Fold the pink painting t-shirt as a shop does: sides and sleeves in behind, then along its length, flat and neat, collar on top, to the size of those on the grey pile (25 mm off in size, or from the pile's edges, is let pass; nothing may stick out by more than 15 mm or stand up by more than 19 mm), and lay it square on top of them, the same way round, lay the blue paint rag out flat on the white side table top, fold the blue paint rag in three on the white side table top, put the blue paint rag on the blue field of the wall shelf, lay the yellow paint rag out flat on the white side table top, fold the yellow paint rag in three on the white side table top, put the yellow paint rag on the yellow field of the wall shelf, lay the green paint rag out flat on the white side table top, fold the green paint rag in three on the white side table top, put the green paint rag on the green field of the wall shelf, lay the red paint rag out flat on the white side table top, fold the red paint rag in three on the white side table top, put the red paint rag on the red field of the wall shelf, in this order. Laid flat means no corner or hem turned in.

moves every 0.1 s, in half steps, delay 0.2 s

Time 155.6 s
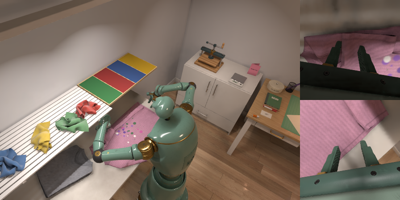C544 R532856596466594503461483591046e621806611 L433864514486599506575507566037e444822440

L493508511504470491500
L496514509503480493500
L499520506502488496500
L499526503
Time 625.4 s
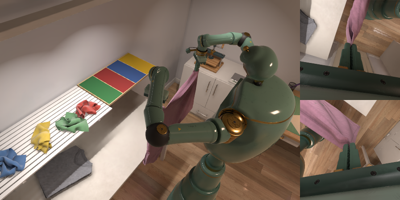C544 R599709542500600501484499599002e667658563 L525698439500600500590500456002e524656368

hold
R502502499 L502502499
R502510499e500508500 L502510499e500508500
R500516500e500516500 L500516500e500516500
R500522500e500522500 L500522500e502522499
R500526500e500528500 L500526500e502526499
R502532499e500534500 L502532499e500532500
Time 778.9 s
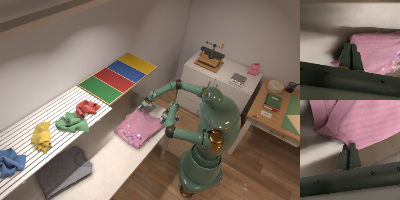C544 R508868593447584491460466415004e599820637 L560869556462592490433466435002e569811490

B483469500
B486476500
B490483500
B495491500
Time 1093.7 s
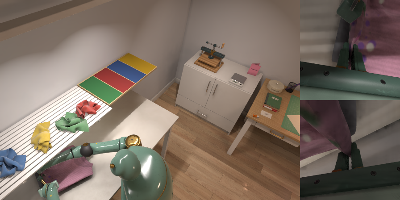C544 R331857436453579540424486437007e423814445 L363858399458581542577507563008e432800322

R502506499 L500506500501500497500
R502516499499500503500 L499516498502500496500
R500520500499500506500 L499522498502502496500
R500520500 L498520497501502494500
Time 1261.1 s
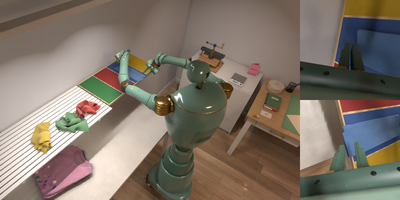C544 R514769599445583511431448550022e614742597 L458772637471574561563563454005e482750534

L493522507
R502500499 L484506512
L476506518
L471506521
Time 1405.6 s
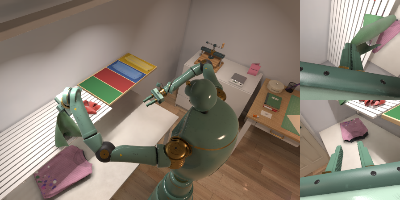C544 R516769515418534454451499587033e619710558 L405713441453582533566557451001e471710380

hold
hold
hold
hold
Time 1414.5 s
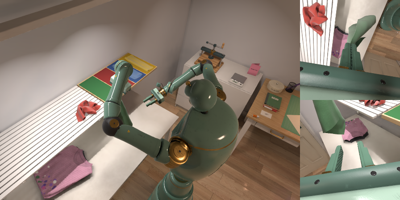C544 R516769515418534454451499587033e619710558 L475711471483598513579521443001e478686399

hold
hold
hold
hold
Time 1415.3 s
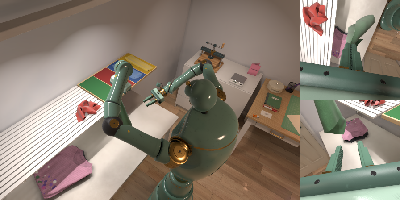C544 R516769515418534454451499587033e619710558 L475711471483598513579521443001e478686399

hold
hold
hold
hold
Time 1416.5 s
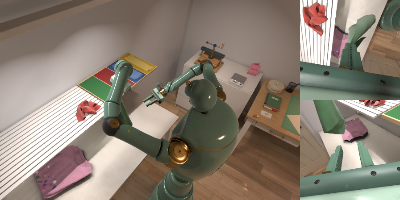C544 R516769515418534454451499587033e619710558 L475711471483598513579521443001e478686399

R495500496498494501500 L507498503497518499500e496512509
R495500496498490501500e484494501 L508496505498522501500
R494498494497490502500 L509498506497526499500
R497500492497490502500 L509498506497526499500
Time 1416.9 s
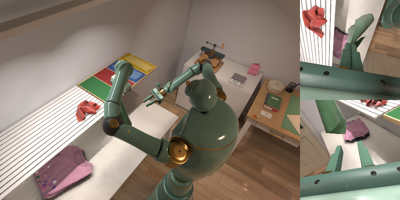C544 R515769515420533451448500585033e616709558 L476711472485598513573520435001e477688400

R496500493498490504500 L509496506499526498500e500502504
R496502493499490503500 L509498506499526498500
R496500493498490501500e487504498 L509498506498528501500e503498505
R495500496497492502500 L507498507498526501500
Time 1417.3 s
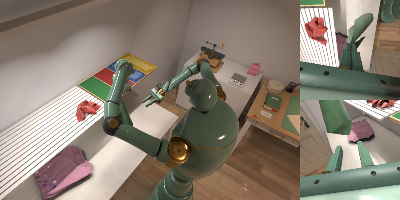C544 R514769514422530445442501581033e613708558 L477710474487598514561519423001e477689401

R495500496497492502500 L507496507497526499500
R496500493497490502500 L509496506497526499500
R496500493498490504500e487508498 L508498505500526500500e502496503
R496500493498490504500 L508498505500526500500
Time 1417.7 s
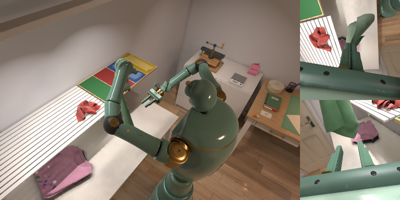C544 R513770512427528438436501577033e608709557 L479710476491599515541517411001e478689404

R496500493497492502500e489510497 L509498504497526499500
R495500496498492501500 L510498505497526499500
R495500496499490503500e489510497 L510498508500526500500e503496505
R496502493497490502500 L509500506498526501500
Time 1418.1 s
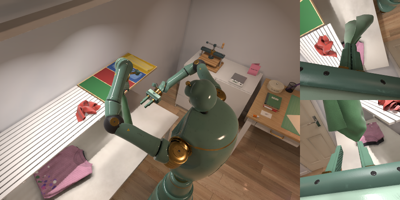C544 R512770511431525432431502572033e605710557 L480709477494599515523516404001e478689405

R494500494497490502500 L508498505497526499500
R495498496498490504500e489512497 L508496505499528498500
R497500495498492504500 L509498506500528500500
R499500494497492502500 L509498506498526501500e506492506
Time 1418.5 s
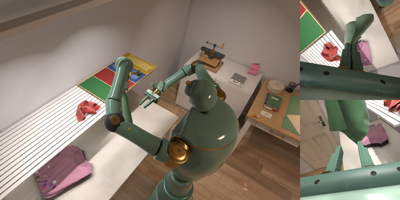C544 R511770510435523427426502567033e603712557 L482709478497599514506515401001e479689406

R497500492498490501500e489514497 L509498506497526499500
R496500493499490503500 L508496505497526499500
R495500496498492504500 L508496505498526501500e505494508
R497500495497492502500 L508498505498526501500
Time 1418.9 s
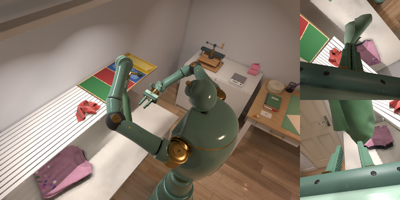C544 R510770509441520422421501561033e600716556 L484709480501599513483513402001e480688409

R496500493497490502500 L508496505499526498500
R496500493497490502500 L508496505499526498500e507490507
R496500493497490502500 L508498505497526499500
R497500495498490504500 L509498504498526501500
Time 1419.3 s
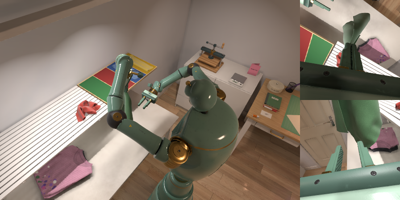C544 R509771508446517418416501555033e596718555 L485709481504599512464512408001e481687411

R497500495499492503500 L509496504498526501500e505494508
R497500495498492501500 L508498505497526499500
R497500495498492501500 L507498503500520500500e506490506
R498500497498496501500 L504498502500514500500
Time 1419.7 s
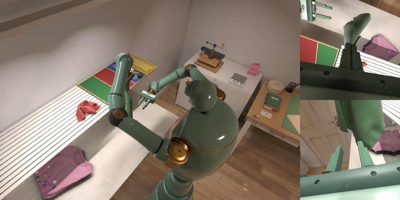C544 R508771507452515414413500549033e592719553 L487708483505599509446510417001e483686413

R499500498498498501500
hold
L502500499
L502500499
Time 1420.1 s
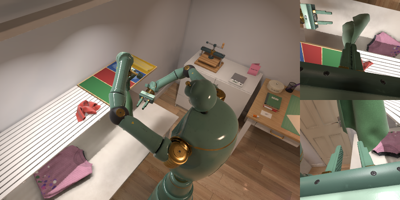C544 R507771506454514412411500546033e591720553 L487708483506599508439510422001e483685413

hold
hold
hold
hold
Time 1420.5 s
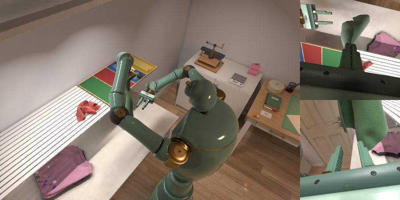C544 R507771506454514412411500546033e591720553 L488708483506599508439510421001e483685413

hold
hold
hold
hold
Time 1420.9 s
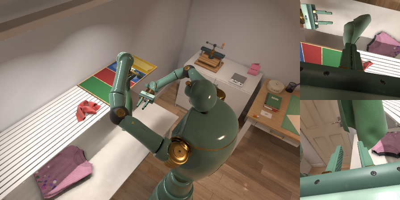C544 R507771506454514412411500546033e591720553 L488708483506599508439510421001e483685413

hold
hold
hold
hold
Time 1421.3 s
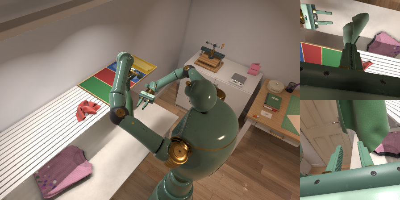C544 R507771506454514412411500546033e591720553 L488708483506599508439510421001e483685413

hold
hold
hold
hold
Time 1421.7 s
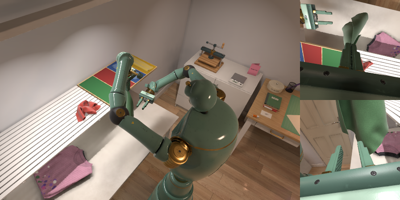C544 R507771506454514412411500546033e591720553 L488708483506599508439510421001e483685413

hold
hold
hold
hold
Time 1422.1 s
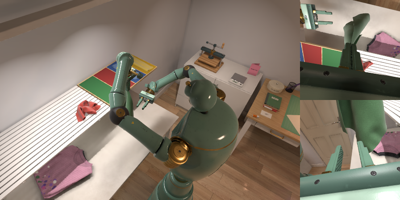C544 R507771506454514412411500546033e591720553 L488708483506599508439510421001e483685413

hold
hold
hold
hold
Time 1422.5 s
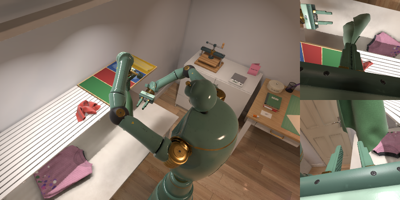C544 R507771506454514412411500546033e591720553 L488708483506599508439510421001e483685413

hold
hold
hold
hold
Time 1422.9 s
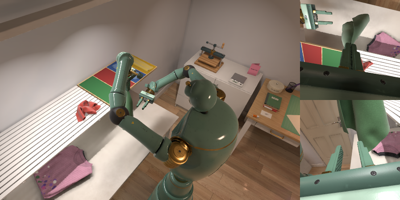C544 R507771506454514412411500546033e591720553 L488708483506599508439510421001e483685413

hold
hold
hold
hold
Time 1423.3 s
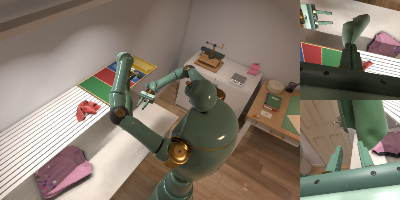C544 R507771506454514412411500546033e591720553 L488708483506599508439510421001e483685413

hold
hold
hold
hold
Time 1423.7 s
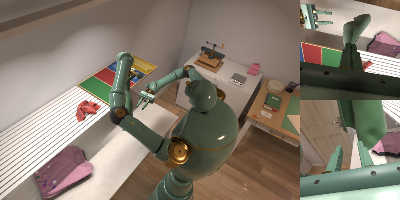C544 R507771506454514412411500546033e591720553 L488708483506599508439510421001e483685413

hold
hold
hold
hold
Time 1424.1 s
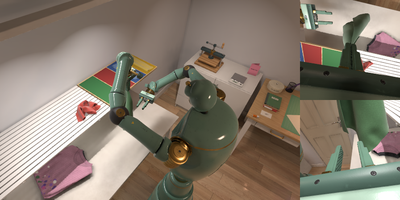C544 R507771506454514412411500546033e591720553 L488708483506599508439510421001e483685413

hold
hold
hold
hold
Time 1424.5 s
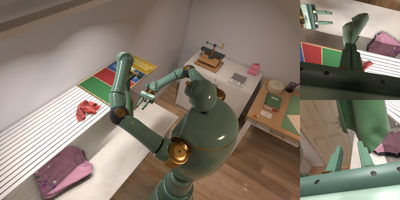C544 R507771506454514412411500546033e591720553 L488708483506599508439510421001e483685413

hold
hold
hold
hold
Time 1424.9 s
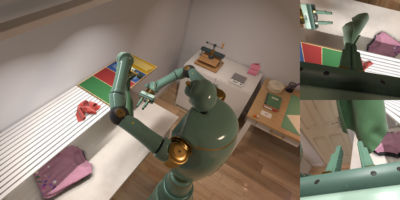C544 R507771506454514412411500546033e591720553 L488708483506599508439510421001e483685413

hold
hold
hold
hold
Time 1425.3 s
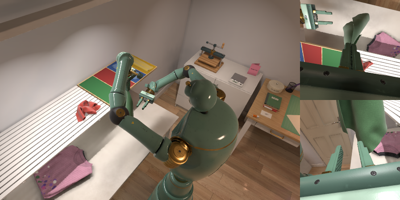C544 R507771506454514412411500546033e591720553 L488708483506599508439510421001e483685413

hold
hold
hold
hold
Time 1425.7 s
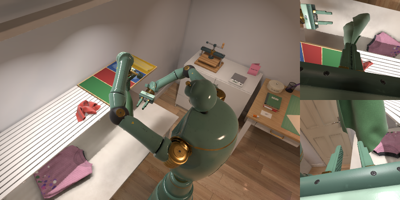C544 R507771506454514412411500546033e591720553 L488708483506599508439510421001e483685413

hold
hold
hold
hold
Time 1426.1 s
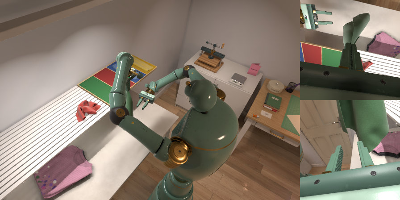C544 R507771506454514412411500546033e591720553 L488708483506599508439510421001e483685413

hold
hold
hold
hold
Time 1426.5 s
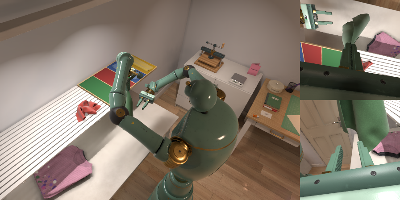C544 R507771506454514412411500546033e591720553 L488708483506599508439510421001e483685413

hold
hold
hold
R499498491500498500500
R496500482500494500503
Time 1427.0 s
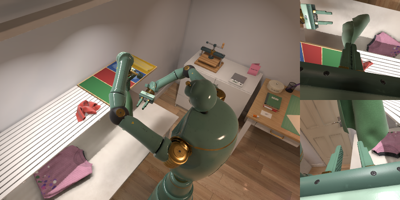C544 R507771506454514412411500546033e591720553 L488708483506599508439510421001e483685413

R489500471498492501500
R487502464498490501495
R485500460499488503500
R485498460498488501500
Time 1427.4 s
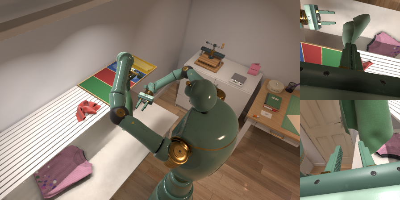C544 R505771501460513409409500541032e586721551 L488708483506599508439510421001e483685413

R486500462498488501500
R487500461498490501500
R488500470498492501500
R491500478498494501500
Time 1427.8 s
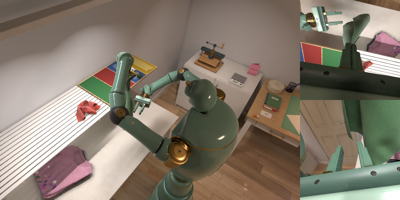C544 R502771493467511406406500533031e580723548 L488708483506599508439510421001e483685413

R492500479
R492502476
R494502471
R494502468
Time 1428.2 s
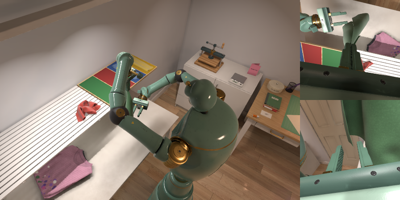C544 R500772488470510405405500530031e576724545 L488708483506599508439510421001e483685413

R493502469
R490504473e485498488
R491502475
R493500478
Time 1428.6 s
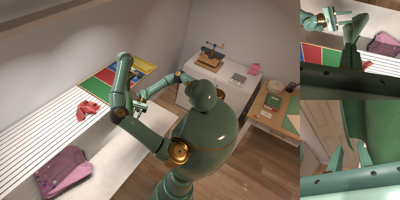C544 R498772481470510405405500530031e574725543 L488708483506599508439510421001e483685413

R499502487
R500500496
hold
hold
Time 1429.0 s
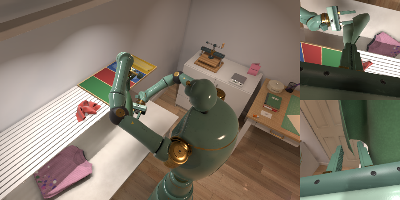C544 R497773478470510405405500530031e572725541 L488708483506599508439510421001e483685413

hold
hold
hold
hold
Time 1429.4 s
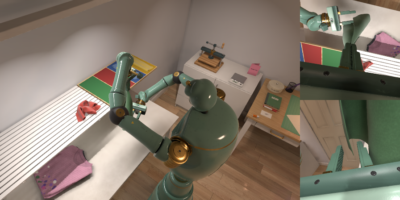C544 R497773478470510405405500530031e572725541 L488708483506599508439510421001e483685413

hold
hold
hold
hold
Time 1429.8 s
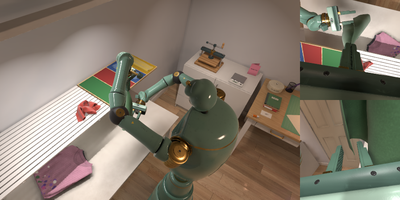C544 R497773478470510405405500530031e572725541 L488708483506599508439510421001e483685413

hold
R501500494500500500482
R499500491500500500468
hold
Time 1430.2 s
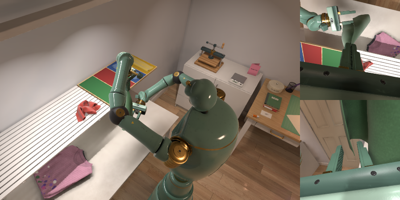C544 R497773478470510405405500530026e572725541 L488708483506599508439510421001e483685413

hold
hold
hold
hold
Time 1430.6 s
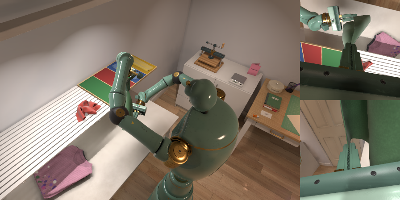C544 R496773477470510405405500530002e571726541 L488708483506599508439510421001e483685413

R501498497
hold
hold
hold
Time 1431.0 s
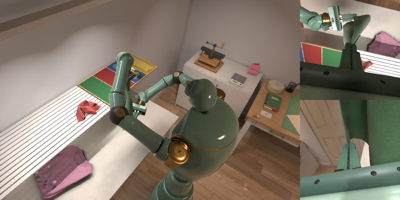C544 R496773476470510405405500530002e571726541 L488708483506599508439510421001e483685413

hold
hold
hold
hold
